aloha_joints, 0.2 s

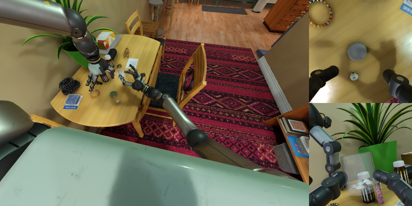R joints 28 -10 -42 61 -29 25 109, 557 308 141, 27 91 30, 96 -23 -15, 34, tips 0 -27 144, 23 77 145, 0 25 146, -23 78 145. L joints -35 134 19 115 -55 15 -75, 488 392 148, 9 8 -99, 78 -62 2, 60, tips 0 40 145, 23 -100 131, 0 -38 147, -23 -103 129. Torso joints 630. Camera 121 17 606, 50 11 -86, 21 -98 0
[-0.605, 2.331, 0.339, 2.014, -0.955, 0.255, -1.316, 0.47, 0.000, 0.040, 0.145, 0.023, -0.100, 0.131, 0.000, -0.038, 0.147, -0.023, -0.103, 0.129, 0.487, -0.168, -0.725, 1.063, -0.509, 0.441, 1.894, 0.27, 0.000, -0.027, 0.144, 0.023, 0.077, 0.145, 0.000, 0.025, 0.146, -0.023, 0.078, 0.145, 0.630]

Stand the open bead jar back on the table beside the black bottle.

[-0.534, 2.351, 0.414, 2.040, -1.044, 0.266, -1.435, 0.47, 0.000, 0.040, 0.145, 0.023, -0.104, 0.128, 0.000, -0.038, 0.147, -0.023, -0.102, 0.130, 0.487, -0.169, -0.724, 1.066, -0.509, 0.437, 1.896, 0.15, 0.000, 0.003, 0.131, 0.023, 0.078, 0.145, 0.000, -0.024, 0.116, -0.023, 0.078, 0.144, 0.629]
